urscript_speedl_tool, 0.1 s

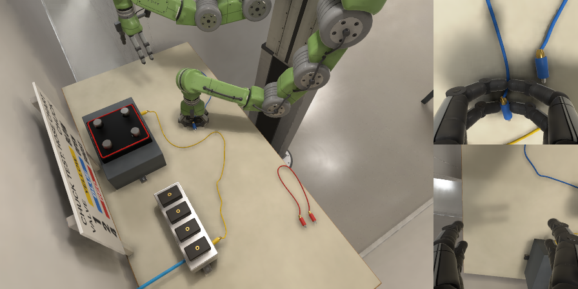R -311 709 861, 0 100 0, 65 0 -76, 126, tips 18 -74 147, 18 74 147, -18 74 147, -18 -74 147. L -82 898 632, 0 100 1, 100 0 1, 0, tips 18 9 131, 18 -5 131, -18 -14 130, -18 13 130. Base. Camera 895, 1 86 51, 100 -1 0

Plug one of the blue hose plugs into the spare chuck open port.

speedl(in_tool([0.000, 0.000, 0.000, 0.00, 0.00, 0.00]), a=5) # right
rq_move(0) # right
set_thumb([0.000, 0.000, 0.000]) # right
set_index([0.000, 0.000, 0.000]) # right
set_middle([0.000, 0.000, 0.000]) # right
set_ring([0.000, 0.000, 0.000]) # right
speedl(in_tool([0.003, 0.001, -0.038, 0.00, 0.00, 0.00]), a=5) # left
rq_move(255) # left
set_thumb([0.000, 0.000, 0.000]) # left
set_index([0.000, 0.000, 0.000]) # left
set_middle([0.000, 0.000, 0.000]) # left
set_ring([0.000, 0.000, 0.000]) # left
set_base([0.000, 0.000, 0.00])
